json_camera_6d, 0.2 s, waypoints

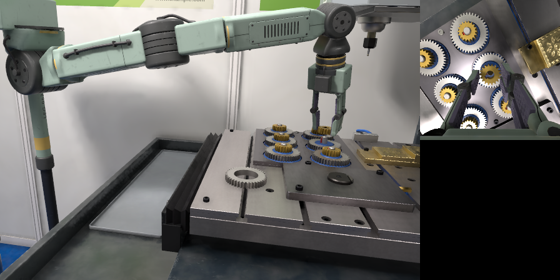R 289 -40 800, 11 88 47, 78 22 -59, 38. Base. Camera 1111, 4 -95 -29
{"arm": {"position": [0.289, -0.040, 0.800], "rotation": [0.616, -0.429, 0.661, 0.781, 0.216, -0.587], "gripper": 0.038}, "base": [0.000, 0.000, 0.000]}

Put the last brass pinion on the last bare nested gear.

{"arm": {"position": [0.288, -0.032, 0.804], "rotation": [0.614, -0.430, 0.662, 0.782, 0.216, -0.585], "gripper": 0.026}, "base": [0.000, 0.000, 0.000]}
